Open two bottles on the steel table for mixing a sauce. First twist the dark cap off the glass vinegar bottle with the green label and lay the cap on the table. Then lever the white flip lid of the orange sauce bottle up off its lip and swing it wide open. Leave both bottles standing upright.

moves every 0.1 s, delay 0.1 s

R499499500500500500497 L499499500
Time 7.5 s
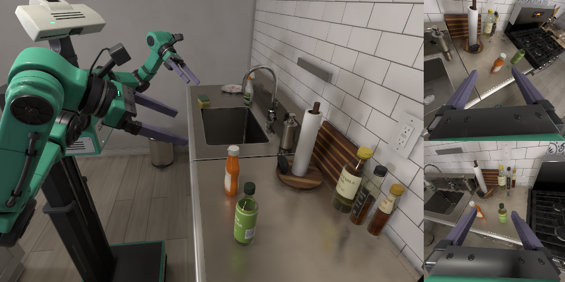C532 R485558356573555540533523409080e405586321 L483573477565558451464466413080e408592538

R501508500502504500500 L500503493500501499500
R506521500505510499492 L503510482501502498500
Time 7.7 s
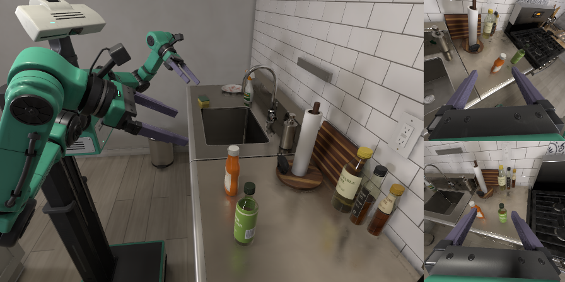C532 R486559356574554539531524408077e405588321 L484573476565558451464466413080e408592538

R511536500510517498500 L506517468502504496500
R516549499513522498495 L509523456503505495500
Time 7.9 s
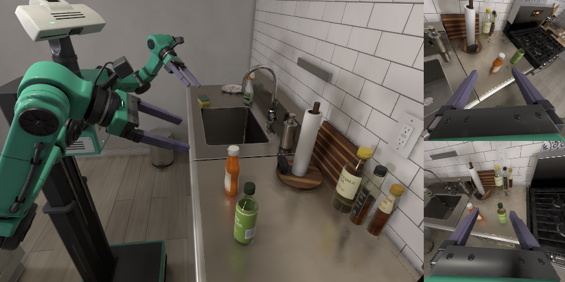C532 R488564356578552535524528407072e404591322 L485576472565557450462468413080e409592537

R518556498515525497500 L511527449504506494500
R518557498515526496495 L511527448504506493500
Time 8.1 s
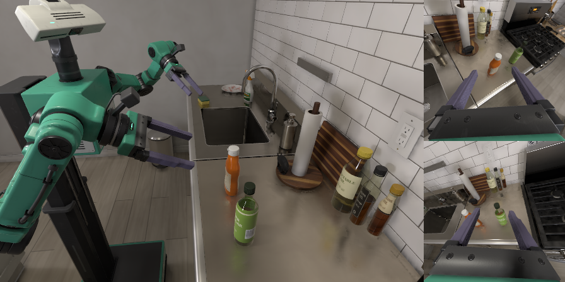C532 R493579356586546524504540409067e396605329 L488583459565556449456473414080e416596533

R518556499517527498500 L510527448503506493500
R520554502521528501497 L510527449503506494500
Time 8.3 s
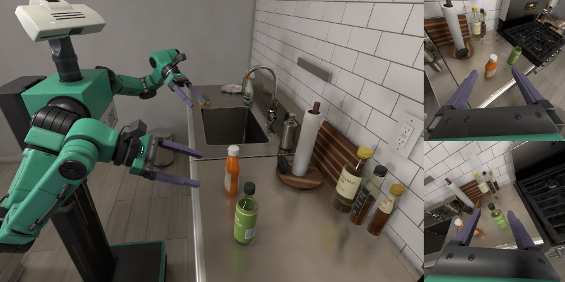C532 R496588355589543515491548413062e392609332 L490588450566555448453477415080e418597531

R522545505526527506500 L510527448503506494500
R523532508531526513500 L511527448503506493500
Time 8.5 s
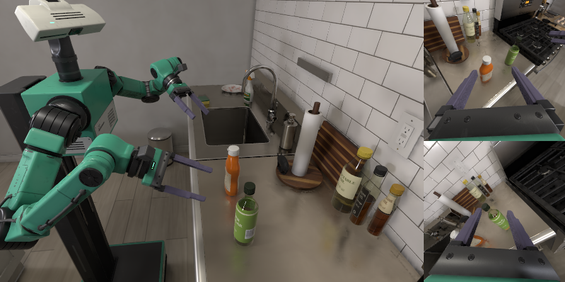C532 R502601357590544502469565431059e391615337 L493595436565553446447482417080e426602523

R523518510534524519500 L511528448503506493500
R522506512533523523497 L511528448503506494500
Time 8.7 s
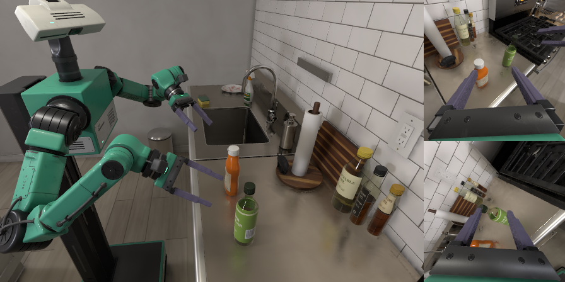C532 R507606359583556499450574456059e403613334 L496601425566551445442487419080e430605516

R518499512528522523500e565461485 L510526451503505494500
R514496510523522522500e555461493 L509523457502504494500
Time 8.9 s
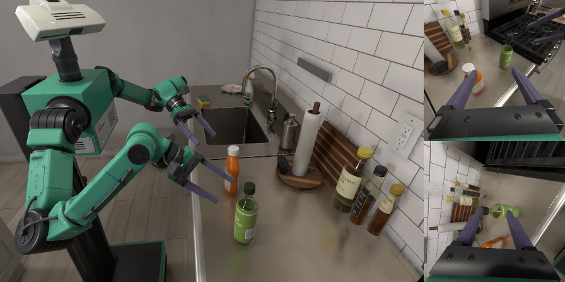C532 R512606362572570500432571481056e418605331 L499607414565550443439491421080e434608509

R511494508521522521500e552474509 L509521461502504495500
R512493510520524522500e554482522 L512522461502504495500
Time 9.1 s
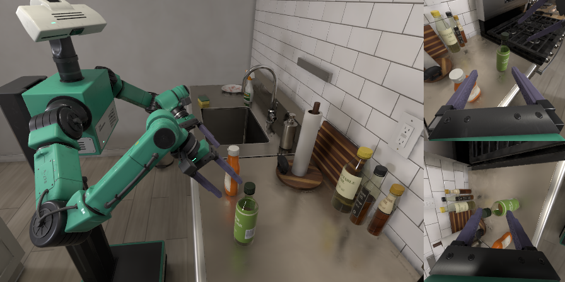C532 R515606363560580500420560504056e429599333 L501612405566549442436495423080e436609503

R515494514518527523500e554476527 L517524460502504496500
R518493515515530524503e550464528 L521525462501503497500
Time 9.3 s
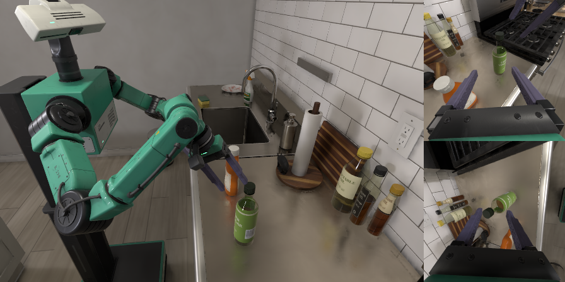C532 R518605366544590502414542528056e440595339 L505617397565548441434498425080e438610495

R518491514512533525496e545456532 L522523467501502498500
R515491512508532523500e538453535 L519518475
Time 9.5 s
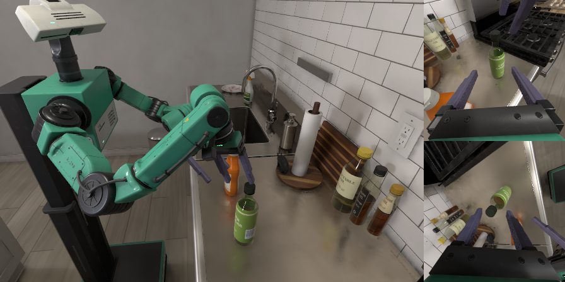C532 R523604368526597502417521552057e450585346 L510622389565548441433499426080e440610488

R512493511504529520500e529456537 L515512483500500499500
R509497509502523515500e521462536 L508506492
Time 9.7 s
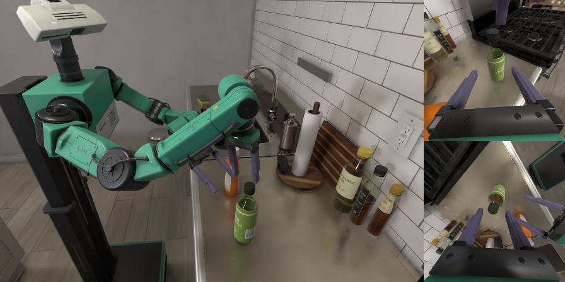C532 R526603371510600501429506570052e457575354 L514625385565548441433500426080e441609484

R506501507500517510500e512471530
R503503504499509505500
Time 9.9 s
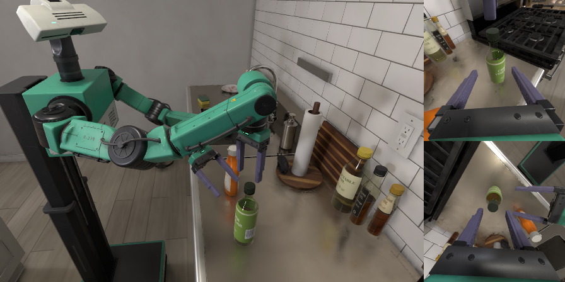C532 R527603372501600500438500579052e460569360 L515626384565547441433500426080e441609483

R500501502500503501500
L499499500
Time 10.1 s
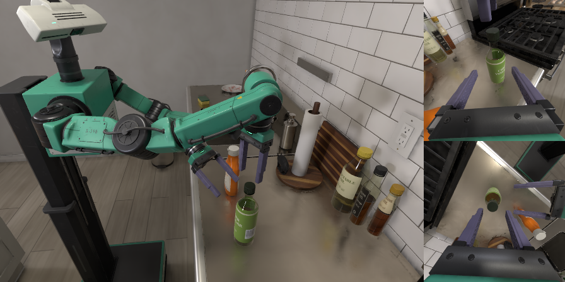C532 R528603372499600500441499580052e460567362 L515626384565547441433500426080e441609483

hold
hold
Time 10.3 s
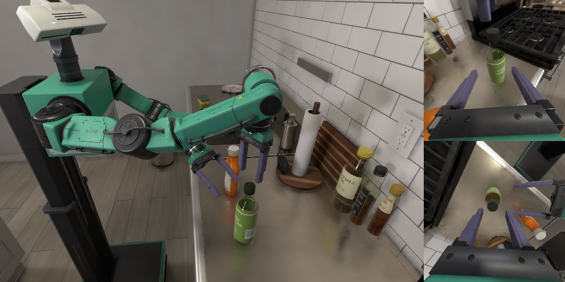C532 R528603372499600500441499580052e460567362 L515626384565547441433500426080e441609483

hold
R498499503
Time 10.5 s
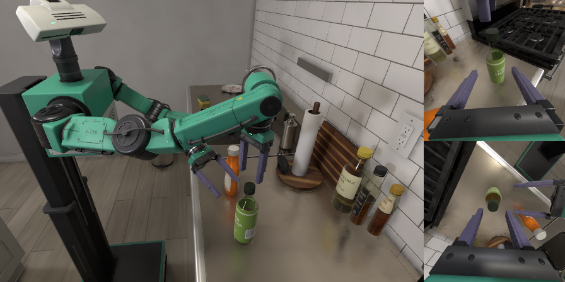C532 R528603372500600500441499580052e460568362 L515626384565547441433500426080e441609483

R497498503 L498498503
R496498503
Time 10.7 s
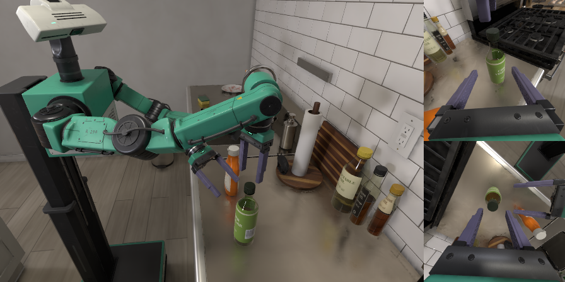C532 R528603372500600500440500580052e460568362 L515626384565547441433500426080e441609483

R497499502
hold
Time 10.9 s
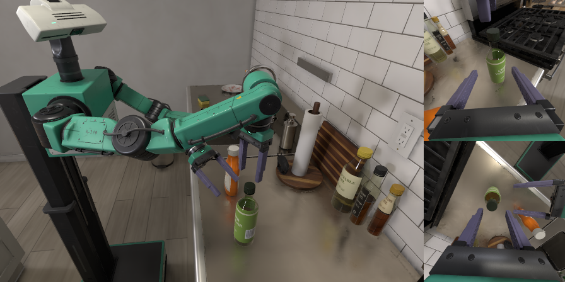C532 R527603373500600500440500580052e460568361 L515626384565547441433500426080e441609483

hold
R498504500 L505503495
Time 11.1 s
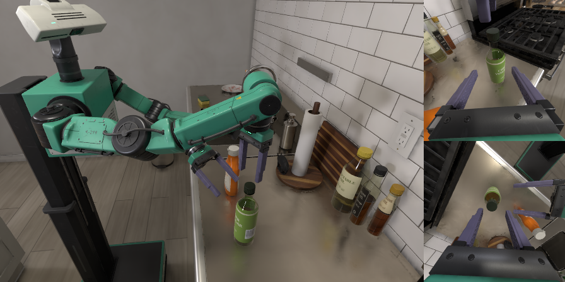C532 R527603373500600500440500580052e460568361 L515626384565547441433500426080e441609483

R498509500 L512508488
R499515499 L519513480
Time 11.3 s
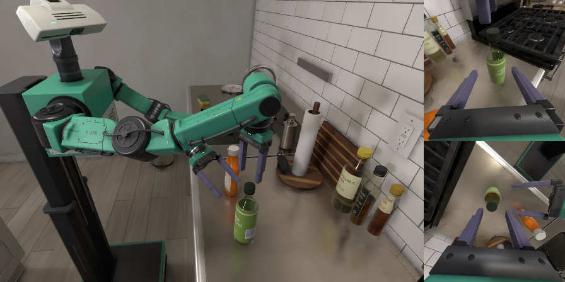C532 R527605373500600500440500580052e460569361 L518628382565547441433500426080e442608480

R500519498 L523516476
R500518498 L522516478
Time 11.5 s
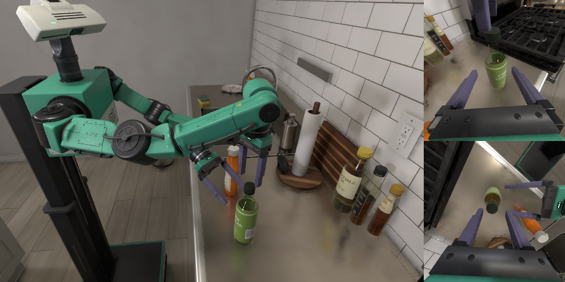C532 R528608372500600500440500580052e460570360 L521630378565548441433500426080e442607476

R499514499 L517513483
R498509501 L511508489
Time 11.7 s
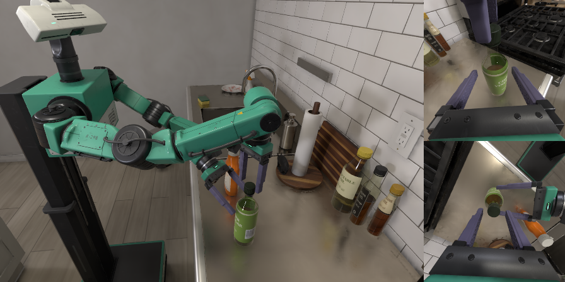C532 R528613371500600500440499580052e459573359 L527635372565548441433500426080e443602465

R498505501500500500460 L507505494499500499460
R498502501500498500460 L503501498499500499460
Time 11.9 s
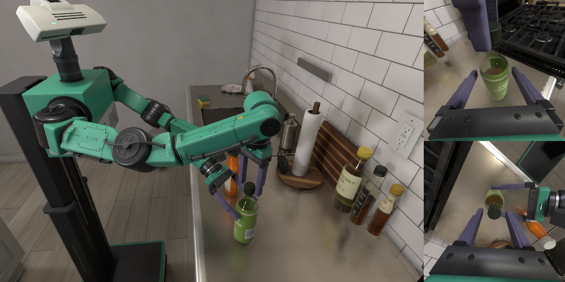C532 R528614371500600500440499580052e459574359 L529636370565547441433500426080e443600461

R498501501499497500460 L500500500500500499460
R498500502500497500470 L498499501500500500490
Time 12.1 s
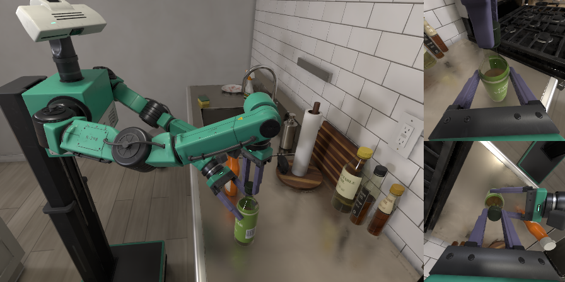C532 R528615371500600500439500579030e459574359 L530636370565547441433500426064e443599460

R498500502500498500500 L498499501500500500490
L498499501500500500490
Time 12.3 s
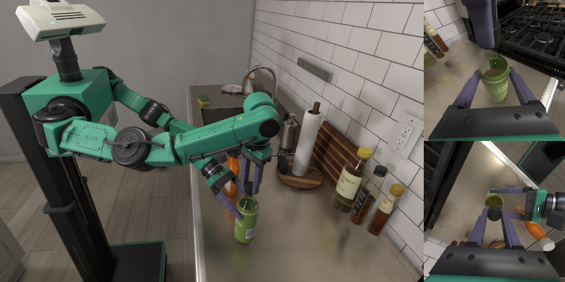C532 R528615371500600500438500579030e459574359 L530636370566547441433500426064e443599460

hold
hold
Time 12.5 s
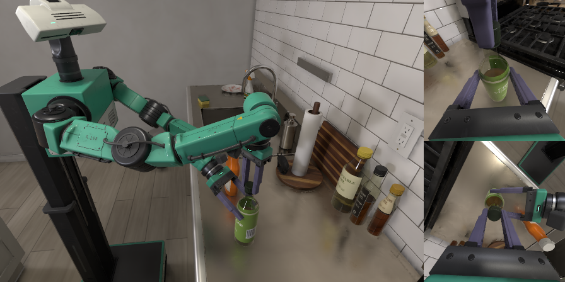C532 R528615371500600500438500579030e459574359 L530636370566547441433500425064e443599460

hold
R498500501500485500500
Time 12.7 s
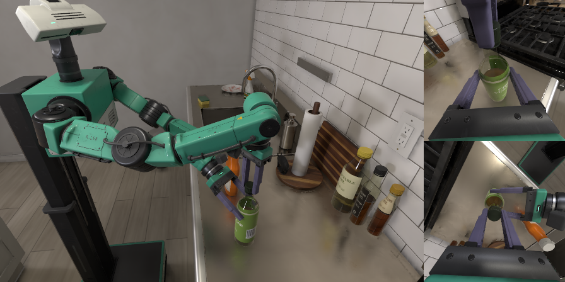C532 R528615371500600500438500579030e459574359 L530636370566547441433500425064e443599460

R498500501500469500500
R498499501500455500500
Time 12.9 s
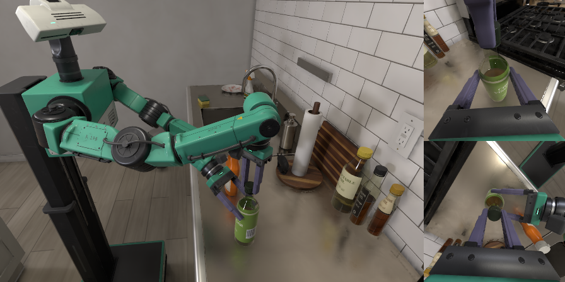C532 R528614371500600500423500564030e459574359 L530636370566547441434500425064e443599460

R498499502500447500500
R498499502500444500500
